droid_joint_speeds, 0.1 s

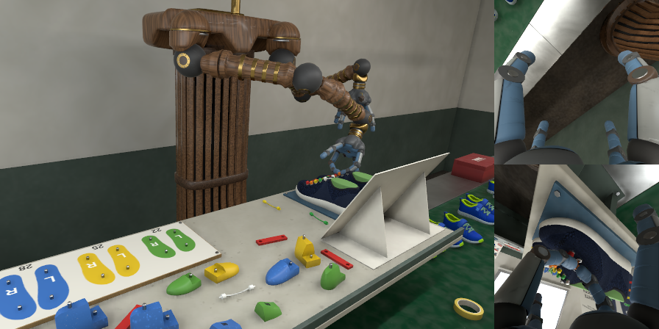R joints -34 87 -118 64 94 -105 101, 485 238 83, 18 -64 -74, 97 1 23, 5, tips 0 -12 162, 131 0 169, 0 13 163, -131 0 169. L joints -56 -66 102 136 81 -115 97, 267 605 220, 0 0 -100, 0 -100 0, 195, tips 0 110 179, 110 0 179, 0 -110 179, -110 0 179. Torso joints 491. Base. Camera 1336 -947 557, -74 60 -31, 62 79 4

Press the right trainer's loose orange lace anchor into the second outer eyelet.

[-0.02, -0.01, 0.00, -0.04, 0.00, -0.01, -0.02, 1.00, 0.000, 0.000, 0.000, 0.000, 0.000, 0.000, 0.000, 0.000, 0.000, 0.000, 0.000, 0.000, 0.00, 0.00, 0.00, 0.00, 0.00, 0.00, 0.00, 0.00, 0.000, 0.000, 0.000, 0.000, 0.000, 0.000, 0.000, 0.000, 0.000, 0.000, 0.000, 0.000, 0.000, 0.000, 0.000, 0.00]
